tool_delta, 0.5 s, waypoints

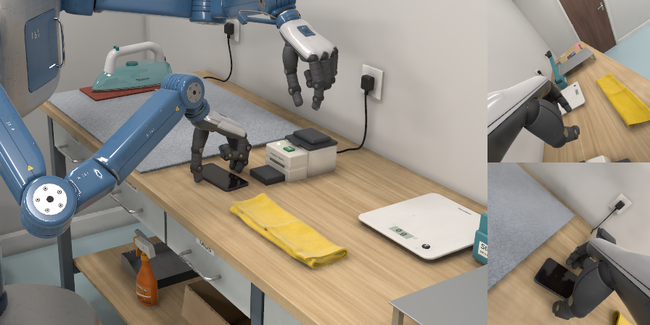R -53 838 1927, -1 100 0, 78 1 62, 100, tips 21 6 176, 33 128 178, 9 127 178, -14 57 94, -30 55 84. L 166 619 1856, 8 99 -11, -62 14 77, 22, tips 21 -36 176, 22 -96 178, 9 -62 105, -14 -57 94, -30 -56 84. Camera 861, 1 39 92, 100 -2 0

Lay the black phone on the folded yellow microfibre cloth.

R501500502500500500501t499500500i500500500m500500500l500501500 L500500500500500500499t500500500i500500500m500500500r500500499l500500500
